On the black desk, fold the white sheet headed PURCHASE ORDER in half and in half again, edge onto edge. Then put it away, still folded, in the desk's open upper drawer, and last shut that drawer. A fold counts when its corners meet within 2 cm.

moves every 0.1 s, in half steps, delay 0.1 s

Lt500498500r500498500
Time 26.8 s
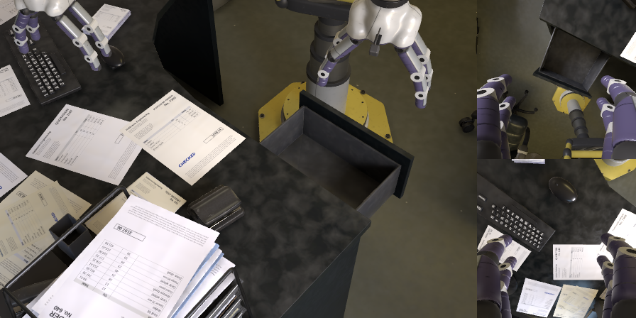C551 R365756561500600500593500464202t529383735i529616735m471616735r471384735e365694677 L567740500500600500407500536202t529616735i529383735m471383735r471616735e680676528

Lt500503498r500497500
Lt500482506r500488504
Lr500488504
Lt500482506r500488504
Lt500480504r500487503
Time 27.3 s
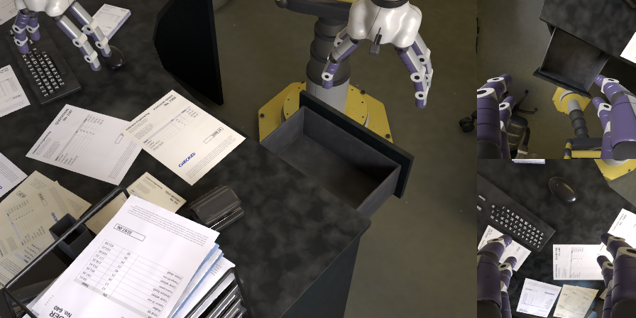C551 R364756561500600500593500464202t529383735i529616735m471616735r471384735e365694677 L567740500500600500407500536190t529599740i529383735m471383735r471604738e680676528

Lt500475503r500487503
Lt500475502r500487503
Lt500476500r500487502
Lt500476499r500487502
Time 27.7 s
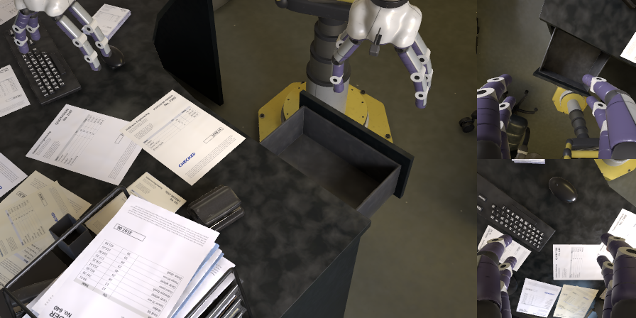C551 R364756561500600500593500464202t529383735i529616735m471616735r471384735e365694677 L567740500500600500407500536159t529568743i529383735m471383735r471588742e680676528

Lt500476497r500487501
Lt500476496r500487501
Lt500477495r500487501
Rt500501500i500499500m500499500r500501500 Lt500477493r500487500
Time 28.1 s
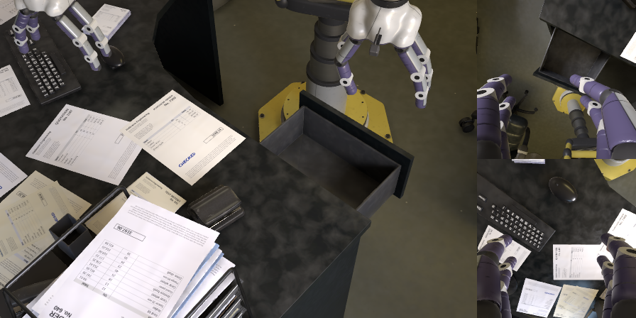C551 R364756561500600500593500464202t529383735i529616735m471616735r471384735e365694677 L567740500500600500407500536131t529540740i529383735m471383735r471574743e680676528

R517502497500496503500t500512500i500488500m500488500r500512500 L483498500503502506500t500478492r500487500
R544504492497488509500 L456498499510504515500t500478491r500487500
R576506485497480514500t500510499i500489499m500489499r500511499 L426498498517506525500t500479490r500487500
R599508482496472518500t500506499i500490499m500490499r500510499e514476489 L407498498522508535500t500480489r500487499e484542468
